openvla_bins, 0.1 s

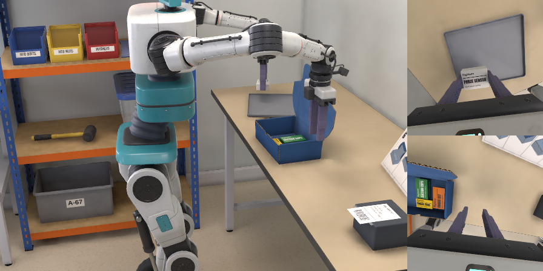R 359 -6 1779, 2 92 40, 25 38 -89, 44. L 263 -224 2469, 3 92 40, -16 39 -90, 69. Base. Camera 857, -2 -92 -40

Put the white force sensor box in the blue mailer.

128 128 128 128 128 128 88 128 127 128 128 128 128 111 128 128 128
